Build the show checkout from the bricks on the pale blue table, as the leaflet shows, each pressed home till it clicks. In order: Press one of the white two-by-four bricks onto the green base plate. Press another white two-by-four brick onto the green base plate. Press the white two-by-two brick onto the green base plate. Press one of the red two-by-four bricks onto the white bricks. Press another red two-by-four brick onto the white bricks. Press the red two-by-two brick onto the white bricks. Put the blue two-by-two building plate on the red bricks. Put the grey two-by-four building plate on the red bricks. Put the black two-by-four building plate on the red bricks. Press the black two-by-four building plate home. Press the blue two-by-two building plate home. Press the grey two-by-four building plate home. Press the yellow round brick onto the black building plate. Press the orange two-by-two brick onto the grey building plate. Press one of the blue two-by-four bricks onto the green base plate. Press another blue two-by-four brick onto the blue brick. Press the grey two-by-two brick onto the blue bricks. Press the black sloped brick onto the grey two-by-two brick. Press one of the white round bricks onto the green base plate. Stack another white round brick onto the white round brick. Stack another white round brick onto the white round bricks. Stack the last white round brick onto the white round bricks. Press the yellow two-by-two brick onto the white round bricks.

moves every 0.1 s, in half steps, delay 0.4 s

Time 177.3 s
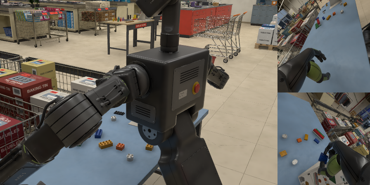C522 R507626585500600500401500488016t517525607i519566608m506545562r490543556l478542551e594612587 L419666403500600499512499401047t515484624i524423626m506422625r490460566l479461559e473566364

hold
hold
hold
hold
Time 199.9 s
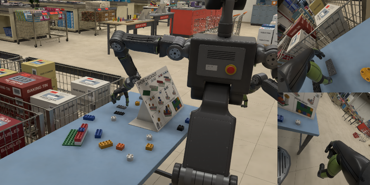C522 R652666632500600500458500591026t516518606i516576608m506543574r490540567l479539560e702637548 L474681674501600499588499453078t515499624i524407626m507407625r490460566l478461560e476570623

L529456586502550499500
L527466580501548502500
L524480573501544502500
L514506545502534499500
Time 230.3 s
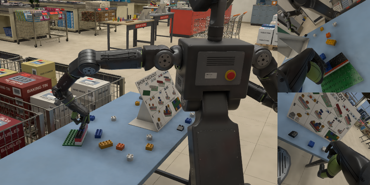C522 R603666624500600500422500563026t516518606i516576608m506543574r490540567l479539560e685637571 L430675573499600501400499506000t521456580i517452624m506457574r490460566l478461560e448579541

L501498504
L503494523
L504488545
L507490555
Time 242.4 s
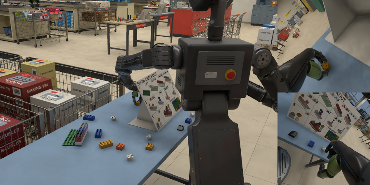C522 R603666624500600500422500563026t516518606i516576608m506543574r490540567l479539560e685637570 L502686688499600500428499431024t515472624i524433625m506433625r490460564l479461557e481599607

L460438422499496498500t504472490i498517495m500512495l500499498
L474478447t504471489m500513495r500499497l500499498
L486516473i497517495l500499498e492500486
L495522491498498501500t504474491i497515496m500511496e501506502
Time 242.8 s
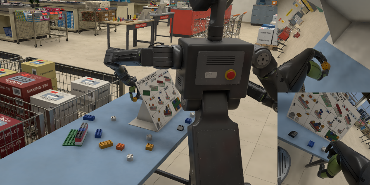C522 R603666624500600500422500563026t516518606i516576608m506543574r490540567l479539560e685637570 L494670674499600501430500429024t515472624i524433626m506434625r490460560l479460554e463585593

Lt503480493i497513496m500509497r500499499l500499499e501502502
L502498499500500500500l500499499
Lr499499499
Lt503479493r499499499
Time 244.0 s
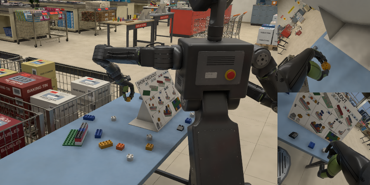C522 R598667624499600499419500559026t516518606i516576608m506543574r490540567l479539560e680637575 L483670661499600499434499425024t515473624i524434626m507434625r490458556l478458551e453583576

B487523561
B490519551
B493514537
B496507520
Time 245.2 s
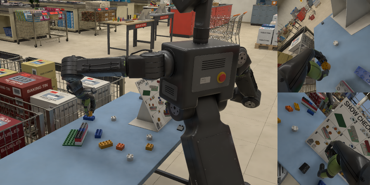C522 R556667610500600499405500530026t516518606i516576608m506543574r490540567l479539560e651637590 L435670608499600499462499407024t515473624i524434626m506434625r490458556l478458551e435583522

hold
L500492470
L494488436500498500500
L488484403500496500500t503477493i498514496
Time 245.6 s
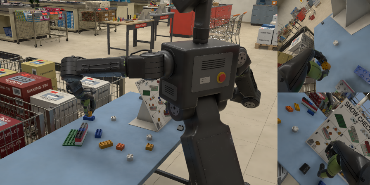C522 R555666610500600500405500530026t516518606i516576608m506543574r490540567l479539560e651637590 L434670607499600499462499407024t516473624i524434626m506434625r490457556l478458551e435583522

L489480385500494500500t503478493i498513496
L489480377500494500500t503477493i497514496
L489482377500496500500t503474491i497516495m500510496
L489490385500496500500t503472490i497517495m500511496
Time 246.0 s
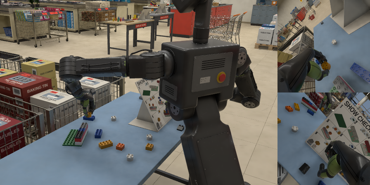C522 R555666610500600499405500530026t516518606i516576608m506543574r490540567l479539560e651637590 L433669599499600499463499407024t516473624i524434626m506434625r490457556l478458551e434581510

L492502398499496498500t503470489i498518494
L495524431499496498500
L498536468t503474491i498516495m500510496
L499528493t503477492i497515495m500509496
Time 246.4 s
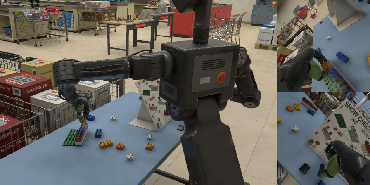C522 R555666610500600500405500530026t516518606i516576608m506543574r490540567l479539560e651637590 L430665569499600500468500405024t516472624i524433626m506434625r490457556l478458551e438578485

Lt503479494i497514496m500508498
hold
hold
hold
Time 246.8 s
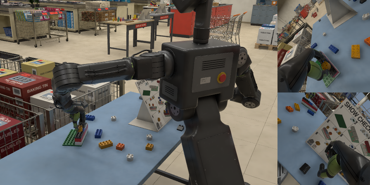C522 R555666610500600500405500530026t516518606i516576608m506543574r490540567l479539560e651637590 L429670560500600500469500405024t515472624i525434626m506434625r490457556l478458551e440579480

hold
L504496502
hold
hold
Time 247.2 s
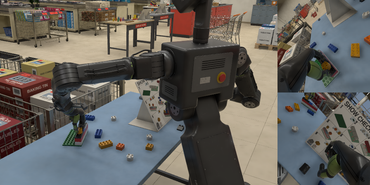C522 R555666610500600500405500530026t516518606i516576608m506543574r490540567l479539560e651637590 L429671560499600500469499405024t516473624i524434626m506434626r490457556l478458551e440579481

hold
L500498500
L500500500502500499500
L501502502
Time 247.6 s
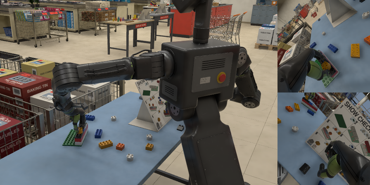C522 R555666610500600500405500530026t516518606i516576608m506543574r490540567l479539560e651637590 L429671560499600500469499405024t516473625i524434626m506434626r490457556l478458551e440579481

hold
L503500500
hold
hold
hold
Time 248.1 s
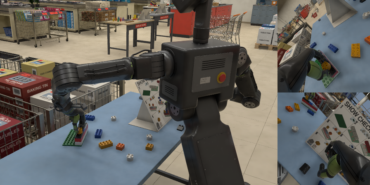C522 R555666610500600500405500530026t516518606i516576608m506543574r490540567l479539560e651637590 L429671561500600500469500405024t516473625i524434626m506434626r490457556l478458551e439579481

hold
L502498499
L502500499
L502502499
hold
L502502499
L502504499t502479493m500508497
L502504499
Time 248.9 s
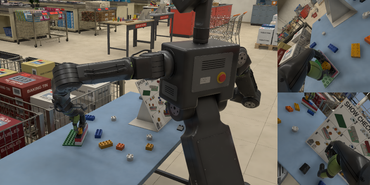C522 R555666610500600500405500530026t516518606i516576608m506543574r490540567l479539560e651637590 L429672560500600500469500405024t516473625i524434626m506434626r490457556l478458551e439579481

L502506499t502477492m500508496
Lt502474491i498516495m500510496
Lt502472490i497517494m500511496
Lt503470489i497518494m500511496
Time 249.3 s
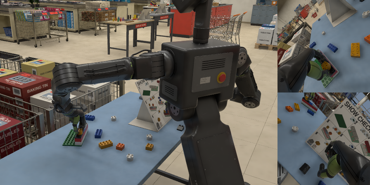C522 R555666610500600500405500530026t516518606i516576608m506543574r490540567l479539560e651637590 L429673560500600500469500405024t515473624i524434626m506434625r490457556l478458551e439579482

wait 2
L502510496
L501516494
L501520494
L502520493
Li498516495m500512495
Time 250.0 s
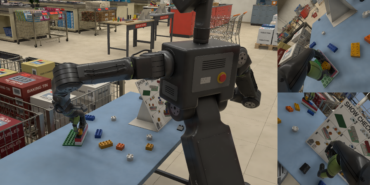C522 R556666610500600500405500530026t516518606i516576608m506543574r490540567l479539560e651637590 L429673560500600501469501405024t515472624i524434626m506434625r490457556l478458551e439579482

hold
L502508496497500500500
L503500498
L504498499
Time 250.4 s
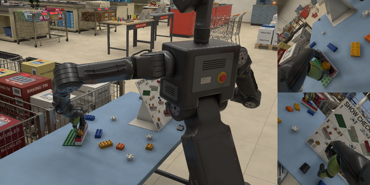C522 R556666610500600500405500530026t516518606i516576608m506543574r490540567l479539560e651637590 L429674560500600501470501405023t515472624i524434626m506434625r490457556l478458551e439580482

hold
hold
hold
L502496499t501485496i499508498m500507498
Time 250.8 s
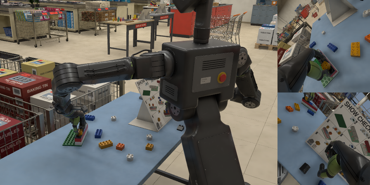C522 R555666610500600499405500530026t516518606i516576608m506543574r490540567l479539560e651637590 L429674560500600500470500405024t515472624i524434626m506434625r490457556l478458551e439579482

L502492499t501500500i500501500m500501500
L500490500t500502500i500498500m500498500
L503484500t500504500i500496500m500496500
L503464500t500509500i500490500m500489500r500501502l500501501
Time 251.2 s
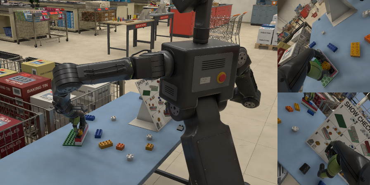C522 R555666610500600500405500530026t516518606i516576608m506543574r490540567l479539560e651637590 L429674560500600500470500405024t515472624i524434626m506434625r490457556l478458551e439579482

L510446500t500511500i499490500m500490500r500503503l501503503
L548464490500502500500t500507500i499494500m500494500r500502506l500501504
L591498480500504500500t500502500i499498499r500501504l500501503
L616520476500506500500l500499504
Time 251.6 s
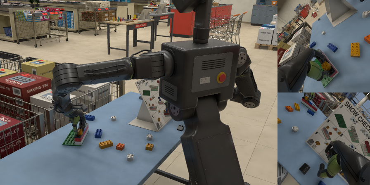C522 R555666610500600500405500530026t516518606i516576608m506543574r490540567l479539560e651637590 L429670560500600500470500405035t515478624i525428626m506428625r490457556l478458551e440578480

L621526477500508500500r500500502l501501504
L614524477500508500500r500500502l501501504
L604522480498506501500r500500502
L591520483497504500500r500500502
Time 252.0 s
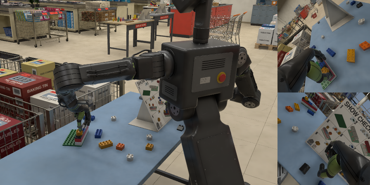C522 R555666610500600500405500530026t516518606i516576608m506543574r490540567l479539560e651637590 L441667557500600500468500405047t515484624i524422625m506422625r490460561l478460555e443577473

L581518483499504498500i500501500r500500502
L573516484500504500500r500500502
L563520487500504500500
L548526490500504500500
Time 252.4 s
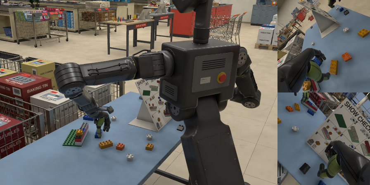C522 R555666610500600500405500530026t516518606i516576608m506543574r490540567l479539560e651637590 L465673553499600499463499407047t515484624i524422625m506422625r490460564l479461559e443577473

L531524494
hold
hold
hold
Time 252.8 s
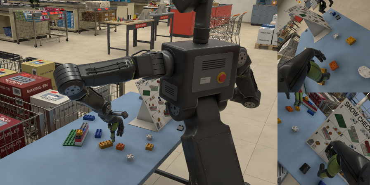C522 R555666610500600500405500530026t516518606i516576608m506543574r490540567l479539560e651637590 L480678549499600499460499408047t515484624i524423625m506422625r490460566l479461560e441580478

hold
hold
hold
L500500500
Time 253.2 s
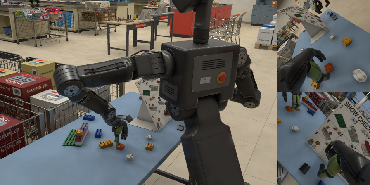C522 R555666610500600500405500530026t516518606i516576608m506543574r490540567l479539560e651637590 L482679549500600499460499409047t515484625i524423625m506422625r490460566l479461560e441581479

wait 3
L500512500
L500524500
L500528500
L500524500
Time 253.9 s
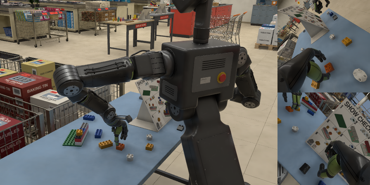C522 R555666610500600500405500530026t516518606i516576608m506543574r490540567l479539560e651637590 L481680549499600499460499409047t515484625i524423625m506422625r490460566l479461560e440581479

L501514502503500500500
hold
hold
hold
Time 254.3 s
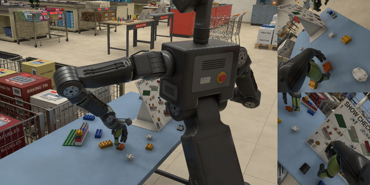C522 R555666610500600500405500530026t516518606i516576608m506543574r490540567l479539560e651637590 L481685549500600499460499409047t515484625i524423625m506422625r490460566l479461560e439584482

L502500499t500488500i500511500m500512500
L502502499
Lt500488500i500512500m500512500
Lt500499499i499500500m500501499
